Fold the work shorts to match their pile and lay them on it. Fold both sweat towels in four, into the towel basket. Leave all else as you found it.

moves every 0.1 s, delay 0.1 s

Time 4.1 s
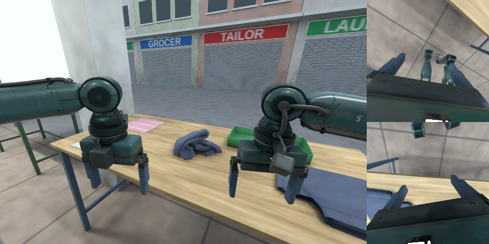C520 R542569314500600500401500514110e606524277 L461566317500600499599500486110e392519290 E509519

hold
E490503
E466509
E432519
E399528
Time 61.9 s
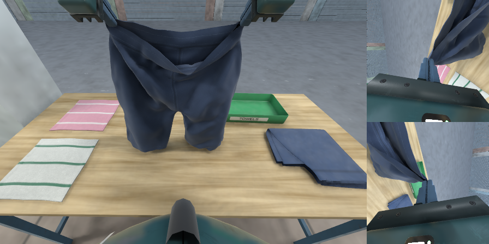C542 R536514354500564577500423564002e601497280 L456515354499565576500576435002e393500279 E500542

hold
hold
hold
hold
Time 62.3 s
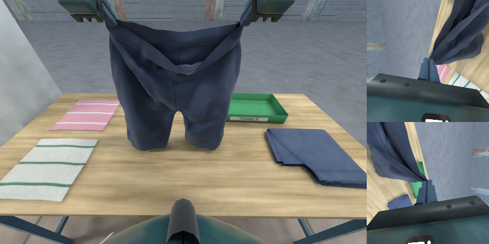C542 R536514354500564577500423564002e601497280 L456515354499565576500576435002e393500279 E500542

hold
hold
hold
hold
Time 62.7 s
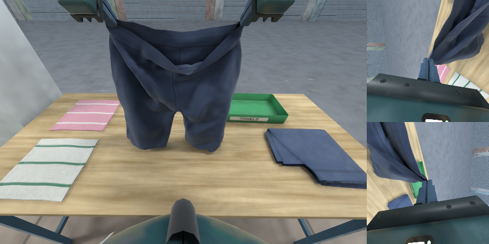C542 R536514354500564577500423564002e601497280 L456515354499565576500576435002e393500279 E500542

hold
hold
hold
hold
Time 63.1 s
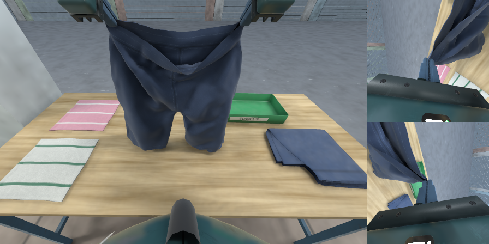C542 R536514354500564577500423564002e601497280 L456515354499565576500576435002e393500279 E500542

hold
hold
R501499499 L499499500
R503499499 L497499500
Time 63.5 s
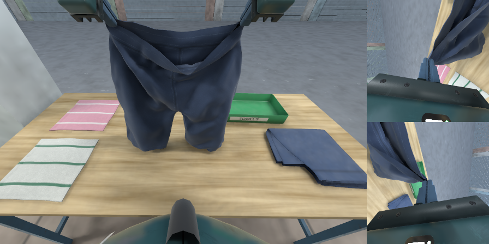C542 R536514354500564577500423564002e601497280 L456515354499565576500576435002e393500279 E500542

R504500500 L496499500
R504500500 L496500500
R504500500 L495500500
R505500499 L495499499
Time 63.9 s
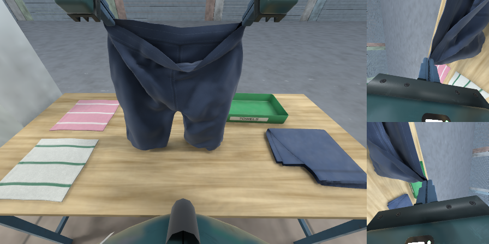C542 R537514354500564577500423564002e602497280 L454515354499564576500576435002e392501278 E500542

R505500499 L495499499
R506499500 L495499500
R500500500 L500500500
hold
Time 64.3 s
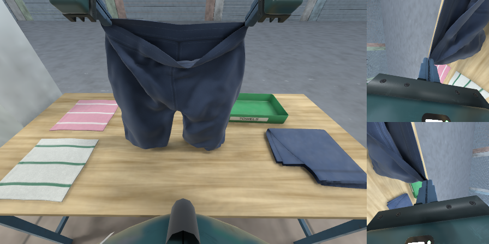C542 R539514354500564577500423564002e603498279 L453515354499564576500576436002e391501278 E500542

hold
R501499500
hold
hold
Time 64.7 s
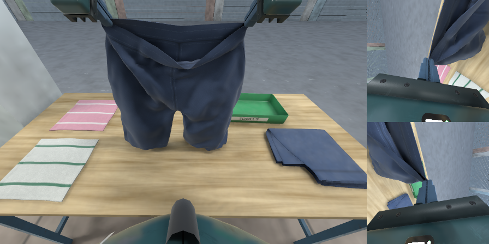C542 R538514354500564577500423564002e603498279 L453515354499564576500576436002e391501278 E500542

hold
hold
hold
hold
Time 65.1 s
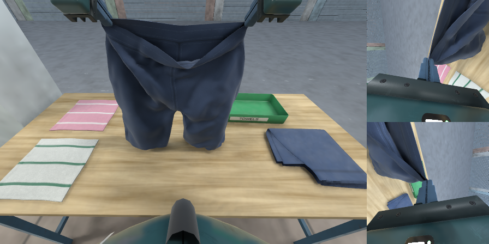C542 R538514354500564577500423564002e603498279 L453515354499564576500576436002e391501278 E500542

hold
hold
hold
hold
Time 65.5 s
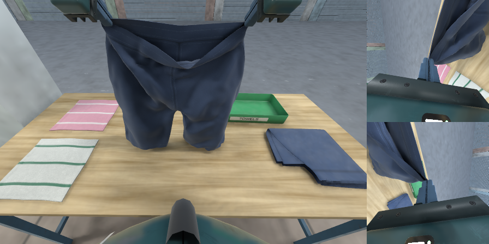C542 R538514354500564577500423564002e603498279 L453515354499564576500576436002e391501278 E500542

hold
hold
hold
hold
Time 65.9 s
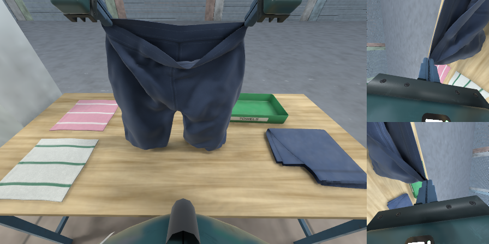C542 R538514354500564577500423564002e603498279 L453515354499564576500576435002e391501278 E500542

hold
hold
hold
hold
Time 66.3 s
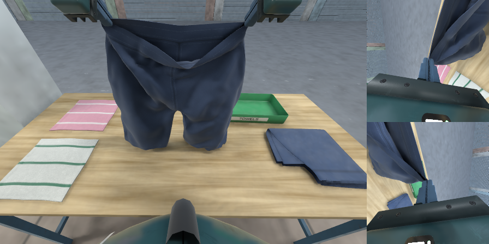C542 R538514354500564577500423564002e603498279 L453515354499564576500576436002e391501278 E500542

hold
hold
hold
hold
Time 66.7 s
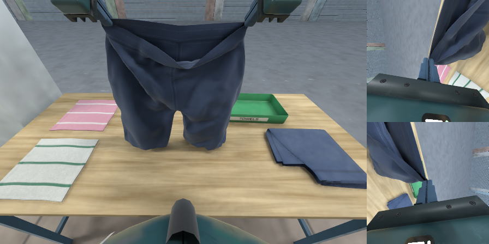C542 R538514354500564577500423564002e603498279 L453515354499564576500576436002e391501278 E500542

hold
hold
hold
hold
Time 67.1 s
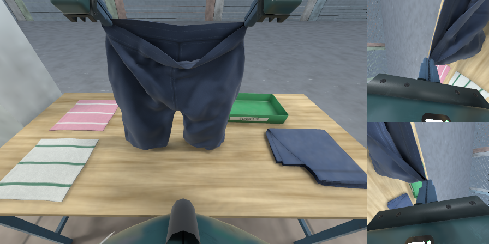C542 R538514354500564577500423564002e603498279 L453515354499564576500576436002e391501278 E500542

hold
hold
hold
hold
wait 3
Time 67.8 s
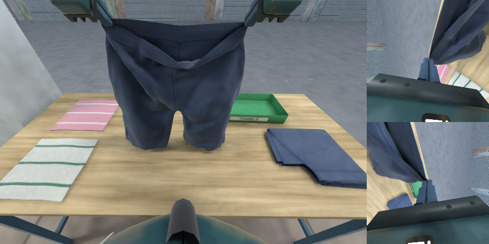C542 R538514354500564577500423564002e603498279 L453515354499564576500576436002e391501278 E500542

hold
hold
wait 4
B495502500
B485507500
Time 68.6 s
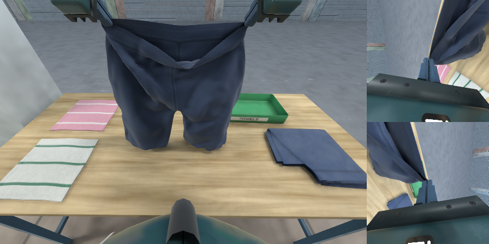C542 R538514354500564577500423564002e603498279 L453515354499565576500576435002e391501278 E500542

B472513500
B460519500
B451523500
B446525500
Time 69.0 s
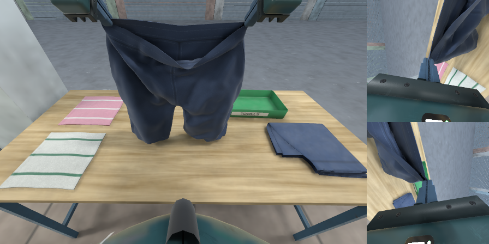C542 R538514354500564577500423564002e604498282 L453515354499565576500576435002e392501280 E500542

B443526500
B444526500
B447525500
B454521501
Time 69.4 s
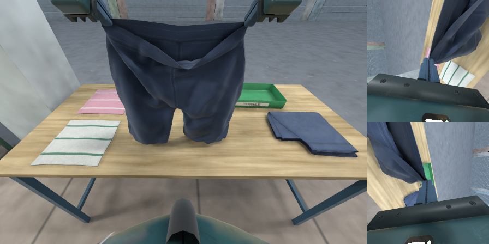C542 R538514354500564577500423564002e604498282 L453515354499564577500577436002e392501281 E500542

L500500502500500500500 B462517501
B474512500
B486506500
hold
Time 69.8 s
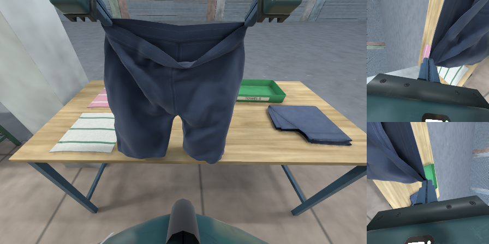C542 R538514354500564577500423564002e603498280 L453514354500564577500577436002e391501279 E500542

R502501503
hold
hold
hold
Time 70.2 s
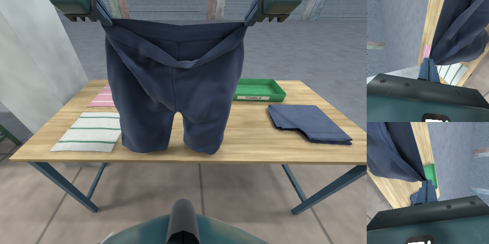C542 R538514354500564577500423564002e603498279 L453515354499565576500576435002e391501278 E500542

hold
hold
R500500500 L500500500
R500500498 L500500498
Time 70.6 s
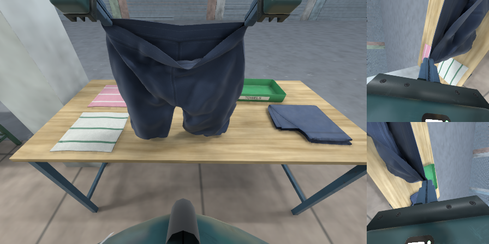C542 R538514354500564577500423564002e603498279 L453515354499564576500576436002e391501278 E500542

R500500493 L500500493500500500500
R501500486499500500500 L500500486499500500500
R501501478497500500500 L500500478497500500500
R501501472496500500500 L501500473496500500500
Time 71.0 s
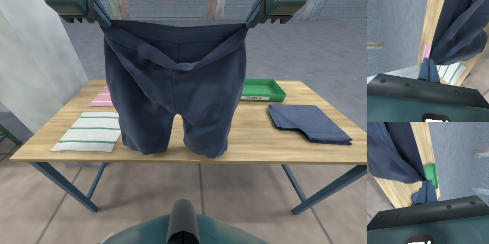C542 R538514350500565576500424565002e604498278 L453515350500565576500576435002e390501277 E500542

R502502470496501500500 L501501471496500500500
R502502470496501500500 L501501471496500500500
R501501470495500499500 L501501471496500500500e496495490
R501502471495500499500 L501501471496500501500e497494490
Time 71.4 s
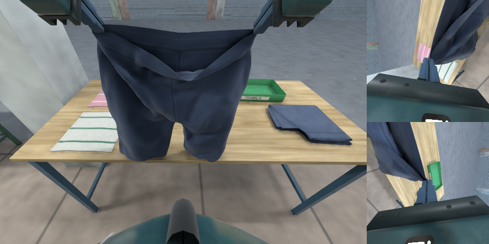C542 R539515338500569572500428569002e606497275 L454515338500570572500572430002e388501274 E500542

R501504473496501500500 L500503472495500501500e497496492
R501508476496501500500 L500506476495500500500e497499494
R501513481494500500500 L500513482495500500500
R501519487493500500500 L500519487494500500500
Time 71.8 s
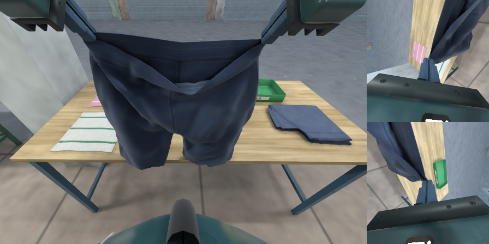C542 R539518327500574567500433574002e608496271 L454518327500574567500567426002e386500270 E500542

R501525493493500500500 L500525493493500500500
R501528497493500500500e502506503 L500528497493500500500
R500530498493500500500e502506503 L500530498493500501500
R500529497493500500500 L500530498493500500500
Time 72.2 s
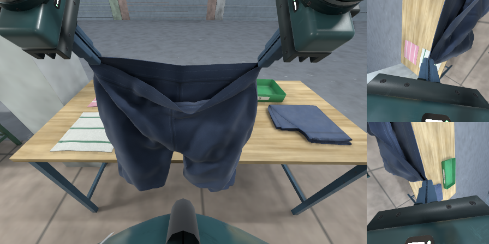C542 R539528324500580560500440580002e610499272 L454528324501580560500560420002e385502271 E500542

R501530497493500500500 L500530497493500500500
R501530498493500500500 L499529498493500500500
R501529498493500500500 L499529498493500501500e499506504
R500529497493500500500 L499530498493499500500e500506504
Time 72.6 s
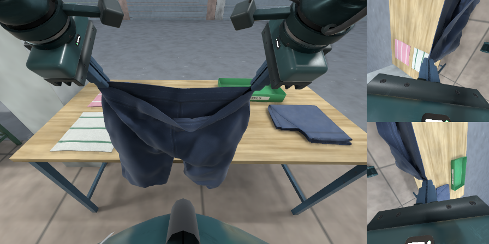C542 R539541323500586551500449586002e610503275 L454541323501586551500551414002e384506273 E500542

R500529497494500500500 L500529497493499500500
R500529498494500500500 L499529497493500500500
R501529498493500500500 L499529498493500501500
R500529497493500500500e499508507 L499529498493500501500
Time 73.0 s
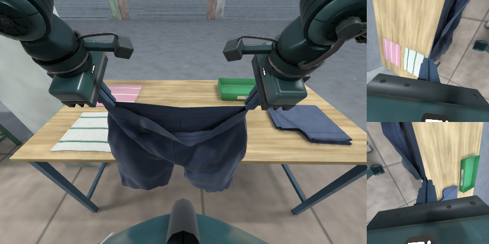C542 R539553322499590543500457590002e611507278 L454553322500591542500542409002e384510275 E500542

R500529497493500499500e498506507 L500529498494500500500
R500528497493500499500e498507507 L500528497494500500500
R500522498495500500500 L499523498495500500500
R501516498496500500500 L500516499496500500500
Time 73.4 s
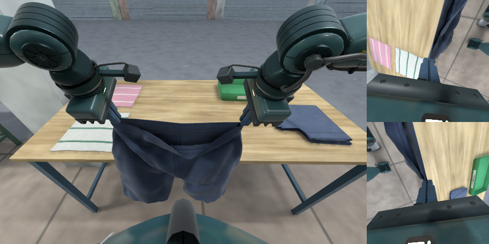C542 R539565321500594533500467594002e610510281 L454565321500594534500534406002e384514278 E500542

R501507499 L500508499
hold
hold
hold
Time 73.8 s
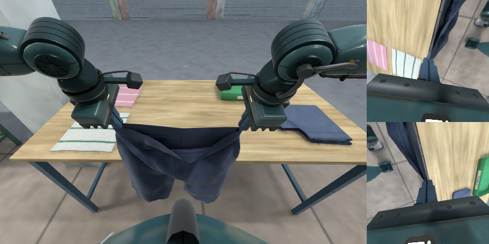C542 R539568321500595531500469595002e610512282 L454568321500595531500531405002e384516279 E500542

hold
hold
hold
R500504504 L499504504
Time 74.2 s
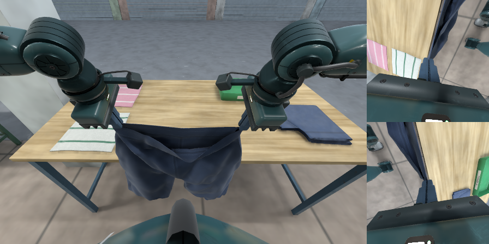C542 R539568321500595531500469595002e610512282 L454568321500595531500531405002e384516279 E500542

R500509509501500500500 L499509509
R501515514502500500500 L500515514501500501500
R501518518502500500500 L500518518502500501500e504505508
R500520519502500500500 L500520519503500500500e504505507
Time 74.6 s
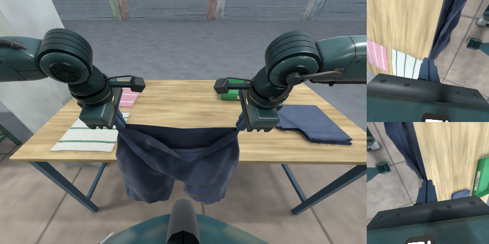C542 R539573325500595533500467595002e610514283 L454573325500595532500532405002e384517281 E500542

R500521520502501500500 L499520520503500500500
R500520520503501500500 L499520520503500500500
R500520520503500500500 L500520520
R501520520 L500520520502500500500
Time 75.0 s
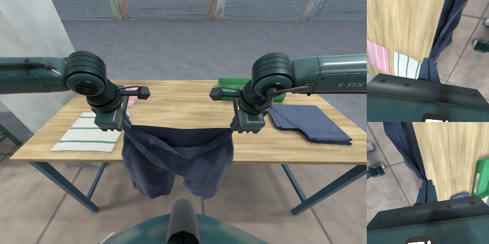C542 R539582334500593536501464593002e608518287 L454582334500594535500535406002e386521284 E500542

R501520520502500500500 L500520520503500500500
R500520520503500500500 L499520520
R500520520503500500500 L499520520502500501500
R500521521503500500500e494508508 L500521520503500501500
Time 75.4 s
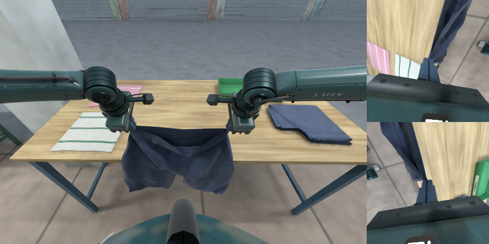C542 R539591342500592538500462592002e606522291 L454591342500593538500538407002e388525288 E500542

R501520521e493507508 L500520520503500500500
R500519521502500500500e493508508 L499519521503500500500
R500518521503500500500 L499518522
R500517523504500500500 L500517523503500500500
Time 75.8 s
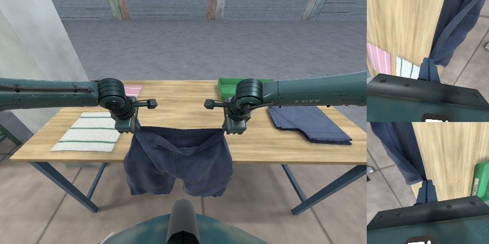C542 R539599351500591541500459591002e603526295 L454599351500591541500541409002e391529292 E500542

R500515525504500500500 L500514525504500500500e510507509
R500512526505500500500 L500512526505500500500e511505509
R501510527505500500500 L500511527505500500500
R501511528505500500500 L500510527505500500500
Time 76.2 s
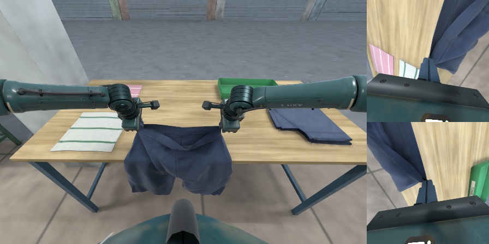C542 R539605361500589546500454589002e599530298 L454606361500589545500545411002e395532296 E500542

R500510528505500500500 L500509528505500500500
R499510528505500500500 L500510527505500500500
R500509528505500500500 L500510527505500500500
R500510527505500500500 L501509527505500500500
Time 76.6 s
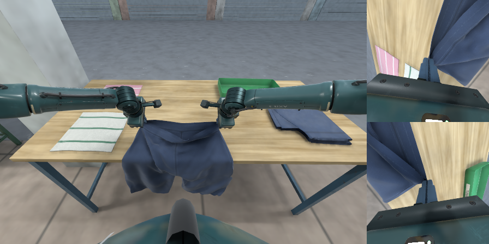C542 R539610373500586552500448586002e595535301 L454610372500586551500551414002e400537299 E500542

R500510527505500501500 L500510528505500500500
R500510528505500501500e485507508 L500510528505500500500
R500510528504500500500e484508508 L500510527505500500500
R500509527505500500500 L500509527505500500500
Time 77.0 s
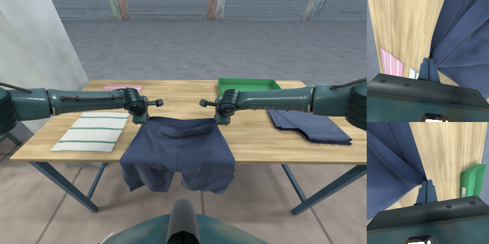C542 R539614384500582557500443582002e589539304 L454615384500583556500556417002e405541302 E500542

R500510527505500500500 L500510527505500500500e518508508
R500510527505500500500 L501510527505500500500e519509507
R500510527505500500500 L500510526505500500500
R500508522504501500500 L500508521504500500500
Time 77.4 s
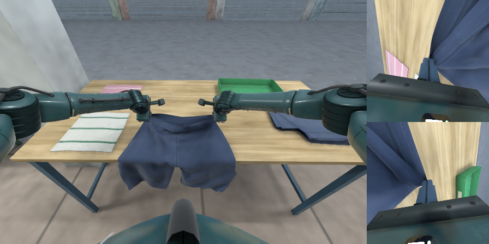C542 R539619395500579562500438579002e582545307 L454620395500579561500561421002e413546306 E500542

R500506515503501500500 L500506516504500500500
R500502508502500500500 L500503508
L500500503
hold
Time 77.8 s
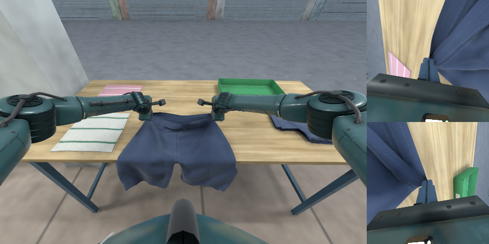C542 R539622401500577564500436577002e577548308 L454622401500577564500564423002e418550307 E500542

hold
hold
hold
R500500501
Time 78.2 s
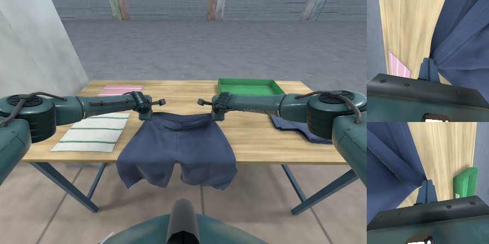C542 R539621401500577564500436577002e577548308 L454622401500577564500564423002e418550307 E500542

R501500502 L500500501
hold
L500500501
hold
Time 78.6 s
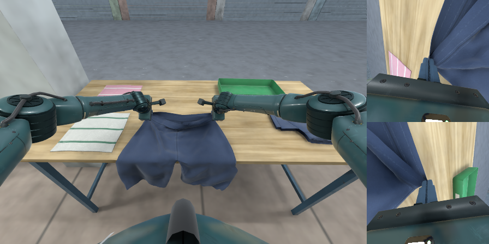C542 R539621401500577564500436577002e577549309 L454622401500577564500564423002e418550307 E500542

hold
R500500500
hold
hold
